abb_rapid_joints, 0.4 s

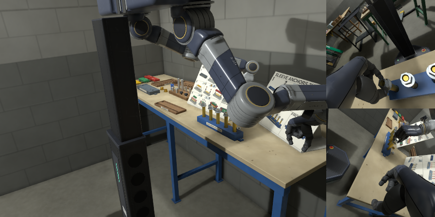R joints 84 50 -80 67 86 -90 -102, 376 -406 143, 0 0 -100, 14 99 0, 23, tips 16 20 124, 15 73 125, 7 43 74, -10 41 66, -21 39 60. L joints -12 63 -82 28 100 -92 -128, 435 -45 127, 0 0 -100, 96 27 0, 10, tips 15 -30 124, 16 -63 125, 7 -45 62, -10 -43 55, -22 -42 51. Torso joints 810. Base. Camera -358 -833 595, 42 83 -35, 87 -48 -8
T_ROB_R: MoveAbsJ [84.4,50.3,-79.9,67.5,85.8,-90.2,-102.3], vmax, fine, tool0;
T_ROB_R: g_MoveTo 23.3;
T_ROB_R: Set_thumb [15.5,19.9,124.1];
T_ROB_R: Set_index [15.1,73.0,125.3];
T_ROB_R: Set_middle [6.6,43.5,73.8];
T_ROB_R: Set_ring [-10.0,40.6,65.9];
T_ROB_R: Set_little [-21.5,38.9,59.7];
T_ROB_L: MoveAbsJ [-11.6,63.0,-81.7,28.1,100.1,-91.9,-128.1], vmax, fine, tool0;
T_ROB_L: g_MoveTo 9.9;
T_ROB_L: Set_thumb [15.1,-29.5,123.9];
T_ROB_L: Set_index [15.8,-63.5,124.8];
T_ROB_L: Set_middle [6.6,-45.3,62.5];
T_ROB_L: Set_ring [-10.4,-43.3,55.4];
T_ROB_L: Set_little [-21.9,-42.0,50.6];
Set_torso [809.6];
Set_base [0.0,0.0,0.0];

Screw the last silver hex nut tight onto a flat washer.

T_ROB_R: g_MoveTo 23.1;
T_ROB_R: Set_thumb [15.6,19.9,124.1];
T_ROB_R: Set_index [15.4,72.9,125.3];
T_ROB_R: Set_middle [6.6,43.5,73.9];
T_ROB_R: Set_ring [-10.1,40.7,65.9];
T_ROB_R: Set_little [-21.3,38.9,59.7];
T_ROB_L: MoveAbsJ [-12.5,63.2,-81.8,27.4,99.7,-92.5,-128.4], vmax, fine, tool0;
T_ROB_L: g_MoveTo 16.2;
T_ROB_L: Set_thumb [14.9,-24.3,124.2];
T_ROB_L: Set_index [15.6,-68.2,125.1];
T_ROB_L: Set_middle [6.6,-44.5,63.0];
T_ROB_L: Set_ring [-10.7,-43.7,55.2];
T_ROB_L: Set_little [-21.5,-41.9,50.5];
